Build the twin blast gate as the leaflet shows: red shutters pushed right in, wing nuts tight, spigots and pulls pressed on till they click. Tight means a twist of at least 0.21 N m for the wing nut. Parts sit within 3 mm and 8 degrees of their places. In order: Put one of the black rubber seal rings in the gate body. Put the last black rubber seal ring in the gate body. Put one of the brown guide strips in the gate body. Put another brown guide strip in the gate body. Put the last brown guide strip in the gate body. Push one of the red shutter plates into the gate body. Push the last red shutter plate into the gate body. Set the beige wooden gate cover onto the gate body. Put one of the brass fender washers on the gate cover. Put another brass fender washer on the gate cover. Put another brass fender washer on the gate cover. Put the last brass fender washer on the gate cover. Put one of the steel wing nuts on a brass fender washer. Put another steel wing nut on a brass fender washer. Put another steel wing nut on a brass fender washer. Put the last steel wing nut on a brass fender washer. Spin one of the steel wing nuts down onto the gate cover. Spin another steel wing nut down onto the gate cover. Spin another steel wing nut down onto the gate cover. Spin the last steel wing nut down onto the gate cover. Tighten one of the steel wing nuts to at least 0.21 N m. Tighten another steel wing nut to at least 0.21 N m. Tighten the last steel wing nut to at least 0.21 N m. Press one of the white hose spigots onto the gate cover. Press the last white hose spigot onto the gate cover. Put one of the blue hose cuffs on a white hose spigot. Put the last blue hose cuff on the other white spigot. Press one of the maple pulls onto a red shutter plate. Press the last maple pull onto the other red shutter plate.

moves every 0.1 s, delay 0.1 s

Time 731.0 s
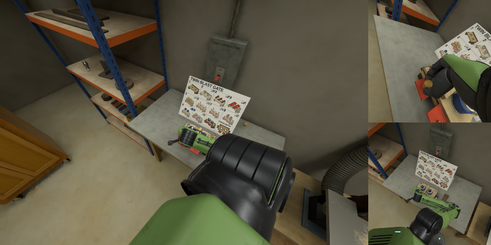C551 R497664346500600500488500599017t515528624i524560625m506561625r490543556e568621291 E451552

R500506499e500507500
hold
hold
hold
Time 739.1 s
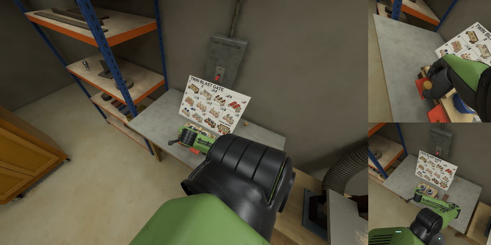C551 R497663347500600500488500599036t515521625i523572625m506572626r490540566e568621291 E451552

R500476500e499478501
R500473500e499478502
R500473500e499478502
R500477501e499478500
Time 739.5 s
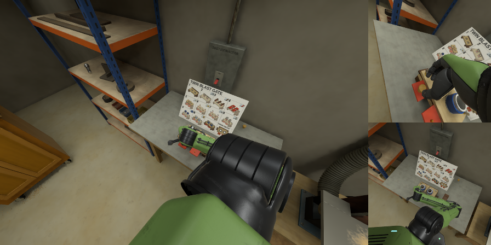C551 R497663346500600501488499599036t515521625i523572625m506572626r490540566e568621291 E451552

R501484501e499479498
R500492500
R500498499
hold
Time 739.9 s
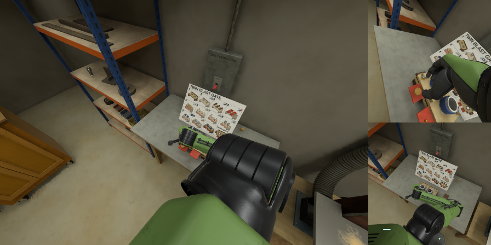C551 R497664347500600500488500599036t515521625i523572625m506572626r490540566e568621291 E451552

hold
hold
R505499498499502499500t500499500i500501500m500501500
R511498497499505499500
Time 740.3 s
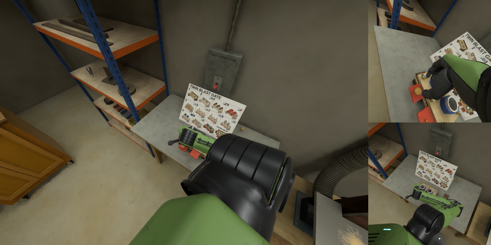C551 R497664346500600500488500599036t515521625i523572625m506572626r490540566e568621291 E451552

R517498496499508499500
R522498495499510498500
R527497493499512498500
R529496492500513497500
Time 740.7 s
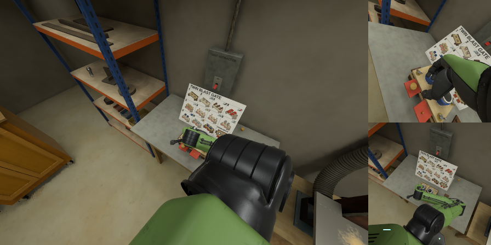C551 R504663345502600499498501600037t515521625i523573625m506573626r490540566e573617292 E451552

R530496491500513497500
R529496492500514496500
R530496493501514496500
R531497494502513496500
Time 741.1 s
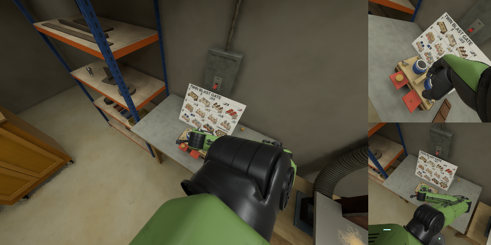C551 R515662342505600498515501599037t515521625i523573625m506573626r490540566e580609295 E451552

R531498495502512495500
R531499496502512495500
R531499498503512494500
R531499500504511494500
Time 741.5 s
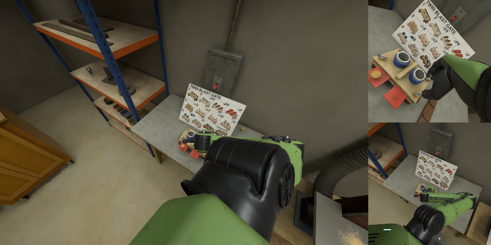C551 R530660339511599500536496593037t515521625i523573625m506573626r490540566e586600297 E451552

R530500501504510494500
R531502501504509494500
R531504502504508494500
R531505503503507494500
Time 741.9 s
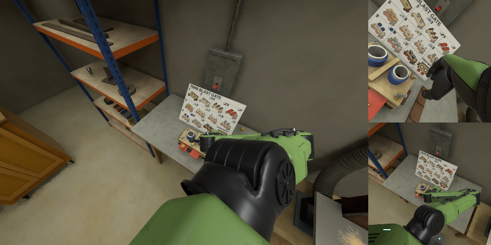C551 R544661339520598503549487586037t515521625i523573625m506573626r490540566e590593300 E451552

R531505503503506494500
R531505503503506494500
R530505504503504495500
R529506505502503495500
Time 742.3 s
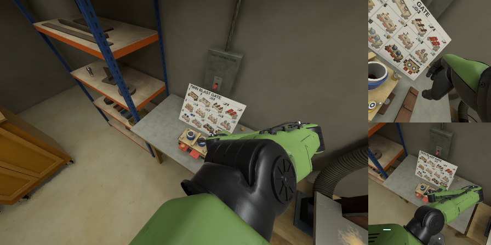C551 R557663340529596506556478580037t515521625i523573625m506573626r490540566e592587302 E451552

R530506507502502494500
R531507509501501494500
R530508510501500495500
R529509512500499496500
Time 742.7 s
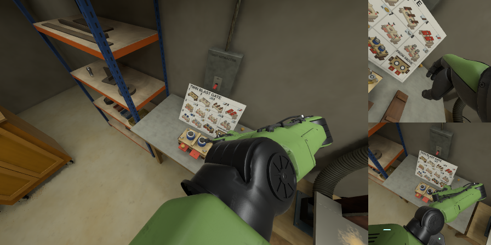C551 R571666344536593508556472578037t515521625i523573625m506573626r490540566e594581305 E451552

R527509512499498496500
R525507513499497497500
R524508514498496498500
R523510515497496498500
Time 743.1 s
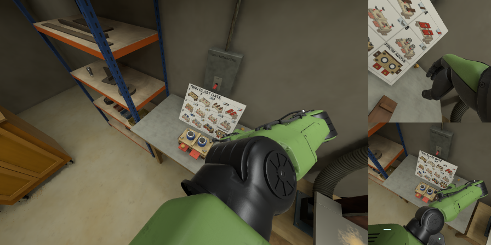C551 R583669349541591508552469579037t515521625i523573625m506573626r490540566e594577307 E451552

R524511517497496499500
R525511518497495500500
R523510518496494501500
R519509518496494502500
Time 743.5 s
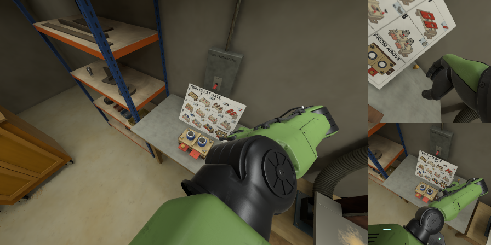C551 R593674356542591507546472584037t515521625i523573625m506573626r490540566e594575309 E451552

R517507518496494503500
R517506518496494503500
R516504518496494503500
R514503518496493503500
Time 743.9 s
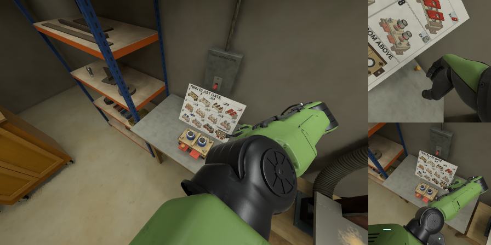C551 R601678364538592505539479590037t515521625i523573625m506573626r490540566e593573310 E451552

R512502518496493504500
R510502517497494505500
R508501517497494505500
R506500518497493505500
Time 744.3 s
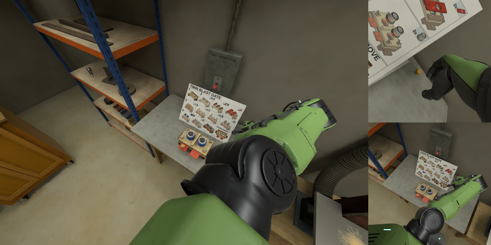C551 R607679371532595503531486594037t515521625i523573625m506573626r490540566e592572312 E451552

R506498517497493505500
R506497516497493505500
R506496515497493505500
R506494514498493505500
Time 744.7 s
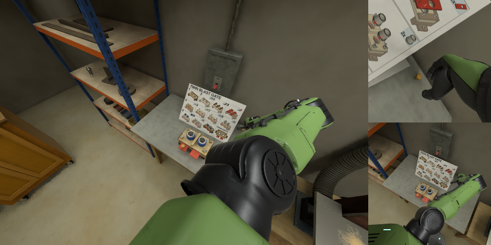C551 R609679378525597502522493597037t515521625i523573625m506573626r490540566e591572313 E451552

R505493514498493506500
R502493513499493506500
R502492512499493506500
R502490511499492507500
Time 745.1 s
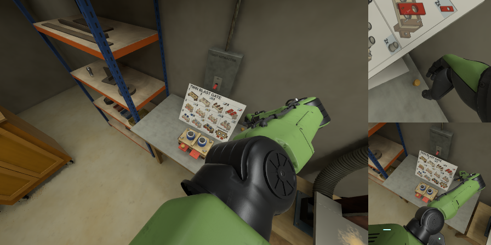C551 R611677384516599500512498599037t515521625i523573625m506573626r490540566e590573315 E451552

R502489510499492507500
R502488508500493506500
R502488507500494506500
R502488505500494505500
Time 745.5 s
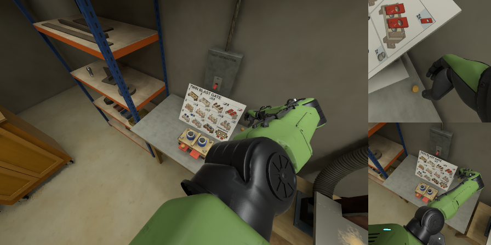C551 R611672388507600500501500600037t515521625i523573625m506573626r490540566e589574315 E451552

R501491503500495504500
R500493501500496503500
hold
hold
